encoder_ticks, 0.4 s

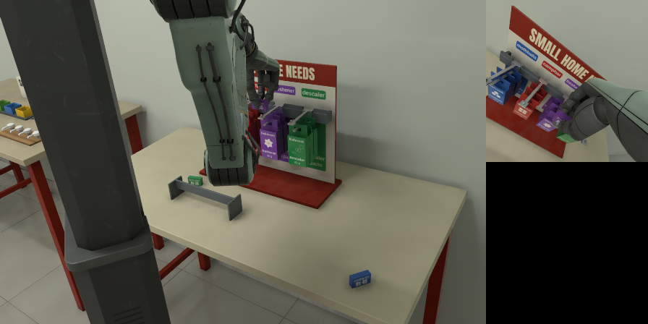R joints -67 17 120 -20 -104 23, 335 462 1074, 0 0 -100, 84 54 -1, 8, tips 20 43 148, 30 70 150, 8 71 149, -14 52 67. Torso joints 745. Base. Camera -78 -659 1522, 26 84 -47, 94 -34 -9
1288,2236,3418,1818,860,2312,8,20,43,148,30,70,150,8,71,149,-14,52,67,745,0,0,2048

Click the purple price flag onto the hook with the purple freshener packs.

1290,2227,3410,1821,877,2317,0,23,65,140,29,58,145,7,62,145,-14,52,67,745,0,0,2048
